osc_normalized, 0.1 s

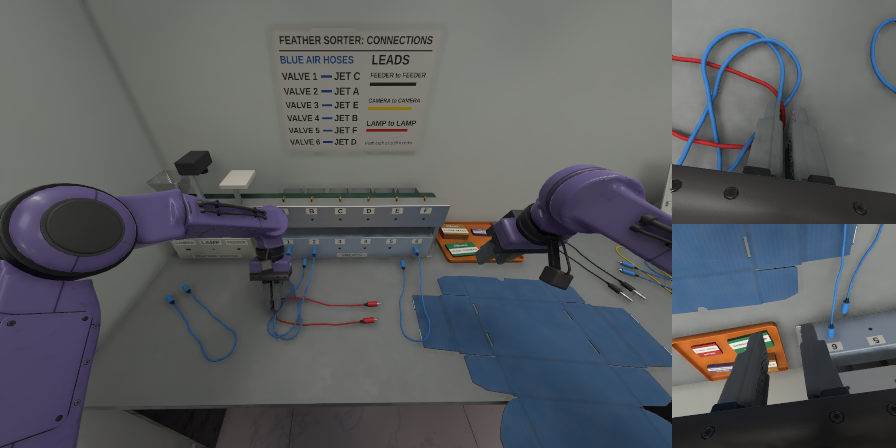R 471 -332 200, 37 1 -93, -1 100 0, 30. L 467 162 30, -47 -1 -88, -1 100 0, 10. Base. Head 0 38. Camera 136 0 552, 79 0 -62, 0 -100 0

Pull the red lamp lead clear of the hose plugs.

[0.000, 0.000, 0.000, 0.000, 0.000, 0.000, 0.35, -0.001, 0.000, -0.014, 0.000, 0.000, 0.000, 0.78, 0.000, 0.000, 0.000, 0.000, 0.000]
